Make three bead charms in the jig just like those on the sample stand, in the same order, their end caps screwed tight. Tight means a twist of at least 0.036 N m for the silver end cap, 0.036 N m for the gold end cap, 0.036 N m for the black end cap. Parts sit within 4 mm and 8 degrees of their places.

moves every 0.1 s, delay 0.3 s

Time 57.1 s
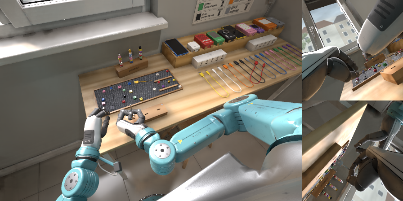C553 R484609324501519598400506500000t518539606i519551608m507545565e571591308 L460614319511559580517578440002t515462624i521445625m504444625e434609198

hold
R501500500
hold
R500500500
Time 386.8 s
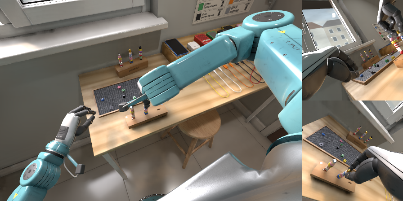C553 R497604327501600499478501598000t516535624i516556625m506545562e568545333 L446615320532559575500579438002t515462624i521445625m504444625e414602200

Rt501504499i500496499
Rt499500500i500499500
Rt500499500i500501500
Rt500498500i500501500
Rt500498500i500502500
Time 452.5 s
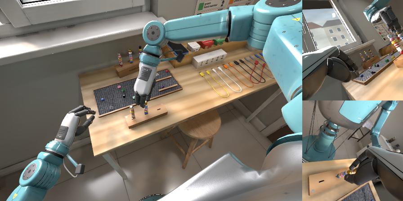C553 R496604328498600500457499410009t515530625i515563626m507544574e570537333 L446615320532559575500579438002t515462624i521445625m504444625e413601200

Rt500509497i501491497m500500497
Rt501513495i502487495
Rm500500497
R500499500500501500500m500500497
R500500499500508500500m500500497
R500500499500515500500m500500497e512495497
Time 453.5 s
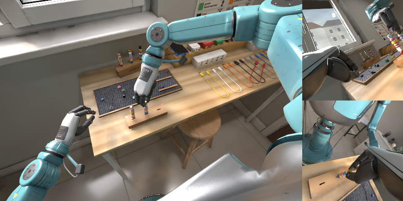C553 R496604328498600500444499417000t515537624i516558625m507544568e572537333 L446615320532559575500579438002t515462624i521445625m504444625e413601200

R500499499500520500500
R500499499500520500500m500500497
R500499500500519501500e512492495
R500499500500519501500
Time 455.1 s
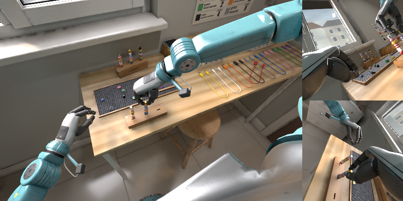C553 R493607328499600502400499500000t514537624i516558625m507544563e584531329 L442618320530559575501578438002t515462624i521445625m504444625e413603200

Rt501506498i501494498
Rt499500500i500499500
Rt500499500i500501500
Rt501499500i500502500
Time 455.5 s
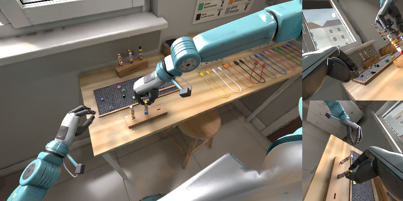C553 R497604328499600502400499501000t515536624i516558625m507545563e588530327 L445615320532559575500578438002t515462624i521445625m504444625e413601201

Rt501498500i500502500
Rt500497500i499503500
Rt500494500i499506500m500498503
Ri499504500m500499504
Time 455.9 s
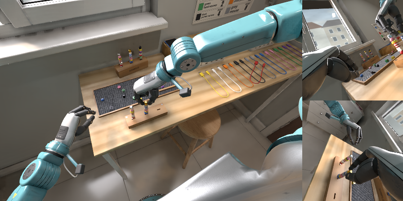C553 R497604328499600502400499501003t515534624i516560625m507545563e588530327 L446615320532559575500578438002t515462624i521445625m504444625e413601201

Ri500503500m500499507
hold
hold
Rm499500502
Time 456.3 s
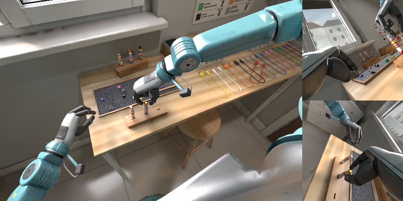C553 R497604328499600502400499501011t515529624i515565625m507544566e588530327 L446615320532559575500578438002t515462624i521445625m504444625e413601201

Rm499500502
Rm500500502
Rm500500502
Rm500500502
Rm500500502
R500500500500499500500
R500500499500496500500
R500500498500491500500
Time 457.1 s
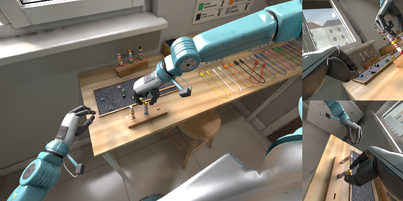C553 R497604328499600502400499501011t515528624i515566625m506543573e588530327 L446615320532559575500578438002t515462624i521445625m504444625e413601201

R500500499500484500500
R499500501500478499500
R499500501500474499500
R499500499500471500500
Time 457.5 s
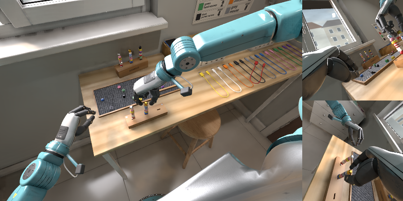C553 R497604327499600502400499497011t515528624i515566625m506543574e588529327 L446615320531559575500579438002t515462624i521445625m504444625e413602200

R500500499500469500500e485508506
R500500500500468500500
R499500500501469500500
R500501500501469499500t501502500i500498500
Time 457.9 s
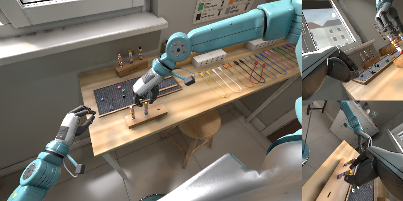C553 R496604327500600502408500461011t515528624i515566625m506543574e584531329 L446615320531559575500579438002t515462624i521445625m504444625e413602200

R500500500501469499500t500504499i500497499e474503508
R500500500500470499500t500501500i500499500
R499500500500472499500t500503499i500498499
R500500500500475499500t501507498i501493498m500500498
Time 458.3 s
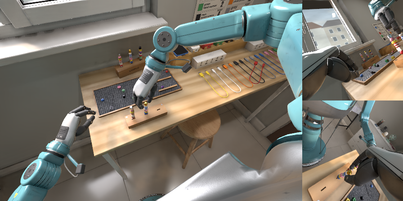C553 R493606328499600502436501424011t515528624i515565625m506543574e573537334 L442618320530559575501579438002t515462624i521445625m504444625e413603200

R501500500501481499500t501512497i501489497m500500497
R500500500501487500500i501491498m500500497e488497501
R500500500500493500500m500500497
Rt500505499m500500497
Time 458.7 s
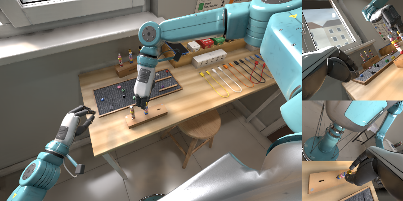C553 R497604327499600502470501405005t515533623i516562624m507543573e566536334 L446615320531559575500579438002t515462624i521445625m504444625e413601200

Rt500503499i501496499m500500497
Rt500501500i500499500m500500497
Rt499500500i500500501m500500497
Rt500504499i500497499m500501499
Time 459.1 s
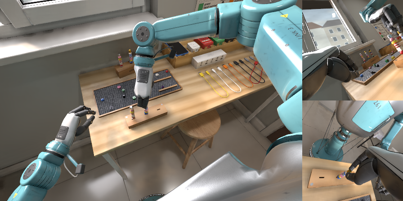C553 R496604327499600502482502402000t516536623i516558624m507543569e563536335 L445616321532559575500579438002t515462624i521445625m504444625e414602201

Rt501510497i502490497m500501499
Rt501513496i502487495m500501498
hold
R500500500500504500500t501513495i502487495m500500498
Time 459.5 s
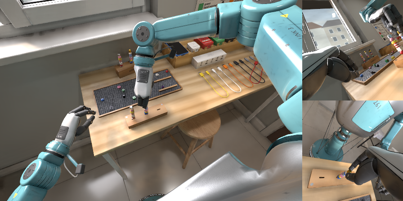C553 R496604327499600502482502402001t516535623i516559624m507544566e563535334 L445616321532559575500579438002t515462624i521445625m504444625e414602201

R500501500500512500500
R500501500500518500500m500500499
R500500501500520500500t501513496
R500500501500520500500
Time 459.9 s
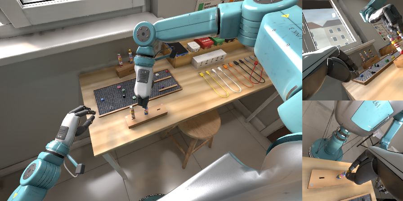C553 R496604327499600502480502402000t516536623i516558624m507545564e563535334 L445616320532559575500579438002t515462624i521445625m504444625e414602201

R500500500500520500500e516496497
R500501500500520500500
R500501500500520500500
R500501501500520500500
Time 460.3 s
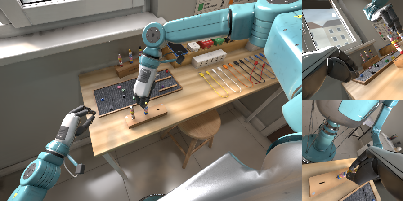C553 R496604327500600502454502411000t514537623i516558624m507545563e570536333 L445616320532559575500579438002t515462624i521445625m504444625e414602201

R500501500500520501500t505513495
R500501500500520501500e514494496
R500501500500520500500
R500501500500516500500
